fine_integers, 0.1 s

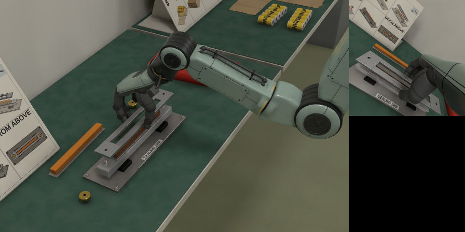R 583 266 937, 0 0 -100, 96 29 0, 42, tips 20 25 149, 31 86 150, 8 86 150, -14 51 67. Camera -263 871 1737, 60 -52 -61, -68 -74 -4
58320,26638,93714,18718,25201,20,4244,1951,2455,14859,3102,8598,14994,802,8621,14985,-1359,5136,6738

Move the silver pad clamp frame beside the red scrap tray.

58570,25323,94703,18705,25212,27,2797,2077,4554,14383,2977,7558,14771,758,7605,14679,-1357,5140,6730
